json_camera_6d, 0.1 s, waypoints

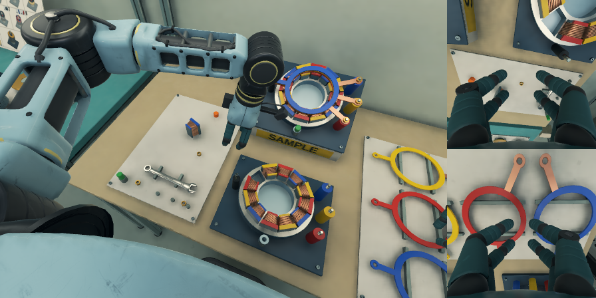R 492 188 449, 0 55 83, -38 77 -51, 21, tips 19 -19 131, 19 19 131, -19 18 131, -19 -19 131. L 29 -38 539, -17 51 84, -20 82 -54, 42, tips 18 29 131, 19 -29 131, -19 -28 131, -19 29 131. Base. Camera 1445, 0 -55 -83
{"right": {"position": [0.492, 0.188, 0.449], "rotation": [0.925, 0.316, -0.211, -0.380, 0.772, -0.509], "gripper": 0.021, "thumb": [0.019, -0.019, 0.131], "index": [0.019, 0.019, 0.131], "middle": [-0.019, 0.018, 0.131], "ring": [-0.019, -0.019, 0.131]}, "left": {"position": [0.029, -0.038, 0.539], "rotation": [0.965, 0.258, 0.041, -0.196, 0.820, -0.538], "gripper": 0.042, "thumb": [0.018, 0.029, 0.131], "index": [0.019, -0.029, 0.131], "middle": [-0.019, -0.028, 0.131], "ring": [-0.019, 0.029, 0.131]}, "base": [0.000, 0.000, 0.000]}

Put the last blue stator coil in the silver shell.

{"right": {"position": [0.492, 0.188, 0.449], "rotation": [0.925, 0.315, -0.212, -0.380, 0.772, -0.509], "gripper": 0.021, "thumb": [0.019, -0.018, 0.131], "index": [0.019, 0.019, 0.131], "middle": [-0.019, 0.018, 0.132], "ring": [-0.019, -0.019, 0.131]}, "left": {"position": [-0.013, -0.066, 0.558], "rotation": [0.885, 0.464, 0.042, -0.380, 0.771, -0.511], "gripper": 0.041, "thumb": [0.018, 0.029, 0.131], "index": [0.019, -0.028, 0.131], "middle": [-0.019, -0.028, 0.131], "ring": [-0.019, 0.030, 0.131]}, "base": [0.000, 0.000, 0.001]}
